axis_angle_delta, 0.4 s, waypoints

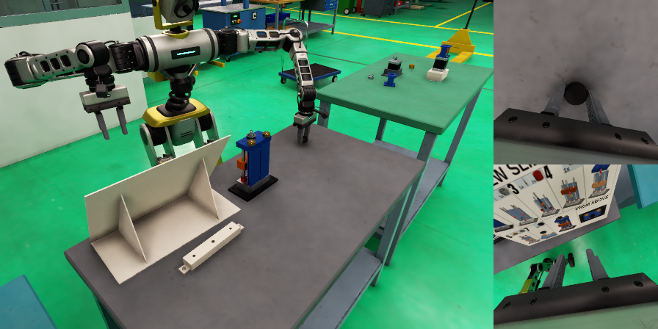R 377 -366 293, 14 0 -99, 0 -100 0, 40. L 365 409 22, 0 0 -100, 20 -98 0, 39. Base. Camera 1233 -534 703, -68 49 -55, 59 81 0

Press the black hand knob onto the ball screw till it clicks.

right position: 0.0 0.0 0.0
left position: 0.7 -2.8 4.1; rotation: 0.03 -1.00 0.05 0.1; gripper: 2.9
